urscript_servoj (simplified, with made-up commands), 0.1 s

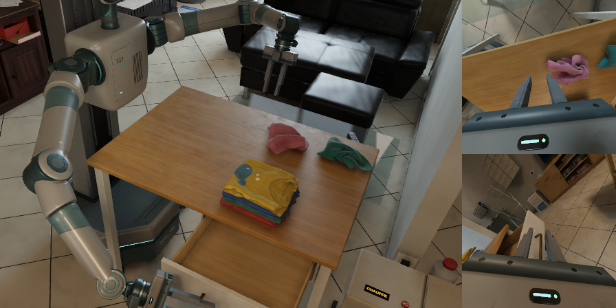R joints 81 59 -122 50 -134 -35 -69, 820 -613 726, 91 32 -27, -3 -59 -80, 33. L joints 102 52 -88 96 -68 87 -49, 614 263 906, 0 -33 -94, 100 -8 2, 40. Torso joints 510. Base. Camera 1074 -1150 1728, -31 72 -62, 89 45 7
right: servoj([1.4124, 1.0291, -2.1281, 0.8763, -2.3440, -0.6175, -1.2125])
right: rq_move(190)
left: servoj([1.7733, 0.9100, -1.5291, 1.6693, -1.1836, 1.5164, -0.8605])
left: rq_move(175)
set_torso([0.510])
set_base([0.000, 0.000, 0.0000])

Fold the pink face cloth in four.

right: servoj([1.4269, 1.1256, -1.9386, 1.1071, -2.2100, -0.3117, -1.4801])
right: rq_move(184)
left: servoj([1.7440, 0.9954, -1.4893, 1.6800, -1.1015, 1.4799, -0.8820])
set_base([0.000, 0.000, -0.0003])
